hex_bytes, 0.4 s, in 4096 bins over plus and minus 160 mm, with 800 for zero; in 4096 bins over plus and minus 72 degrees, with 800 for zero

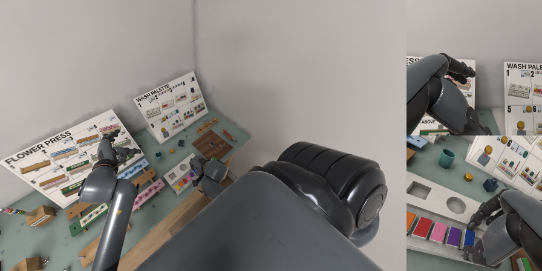R -39 697 304, -13 99 -1, -48 -5 87, 12, tips 16 26 123, 25 66 125, 6 45 63, -14 43 56. L -305 462 319, 24 65 73, 79 30 -53, 96, tips 17 13 122, 29 -106 123, 6 -107 125, -18 -107 121. Base. Camera 1535, 0 79 61, 100 0 0

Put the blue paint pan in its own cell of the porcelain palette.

7D97EA8068077F4800FFF800800800800800800800800800800800800800800800800800800000800800800800800800800800800800800800800800800
